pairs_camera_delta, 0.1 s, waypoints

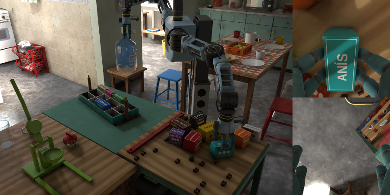R -138 -458 1971, 2 89 45, 1 45 -89, 112, tips 19 -66 131, 19 66 131, -19 66 131, -19 -66 131. L 331 205 1168, 3 89 45, 18 44 -88, 39, tips 19 27 131, 19 -28 131, -19 -28 131, -19 27 131. Base. Camera 779, -2 -89 -45

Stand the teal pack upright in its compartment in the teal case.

R: position x=+0 y=+0 z=+1 rotation rx=-0.1 ry=+0.0 rz=+0.0 | L: position x=-1 y=-1 z=-1 rotation rx=-0.3 ry=-0.2 rz=+0.5 grip=-15 thumb thumb_x=+0 thumb_y=-17 thumb_z=-6 index index_x=+0 index_y=+26 index_z=-9 middle middle_x=+0 middle_y=+26 middle_z=-10 ring ring_x=+0 ring_y=-26 ring_z=-10 | base forward=+0 left=+0 turn_left=+0.0
